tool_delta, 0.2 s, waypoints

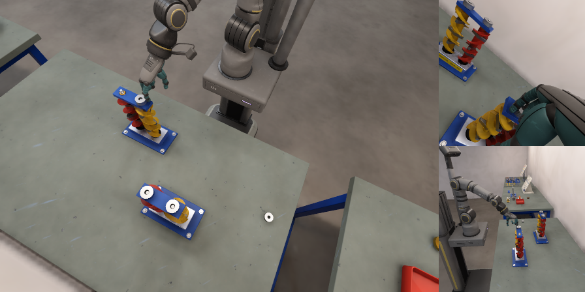R -155 488 400, 0 100 0, -66 0 -75, 39, tips 13 3 105, 13 71 106, 6 37 62. Base. Camera 1502, 7 90 42, 100 -8 0

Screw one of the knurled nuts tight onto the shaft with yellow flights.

R509518500500500500502t499501500i500505499m500500499 B501499500
